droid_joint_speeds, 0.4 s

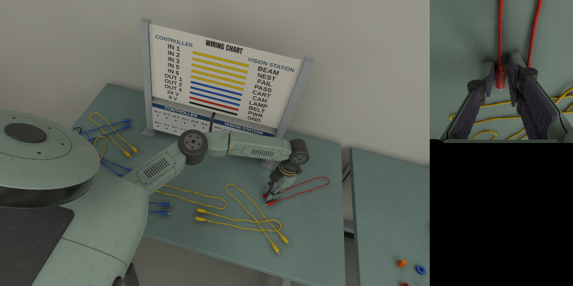R joints 26 100 101 53 71 96 -26, 613 -504 21, -10 12 -99, -79 -61 1, 19. Torso joints 614. Base. Camera -104 -335 1041, 66 8 -75, 25 -96 12

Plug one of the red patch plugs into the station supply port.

[0.00, 0.00, 0.00, 0.00, 0.00, 0.00, 0.00, 1.00, 0.000, 0.000, 0.000, 0.000]
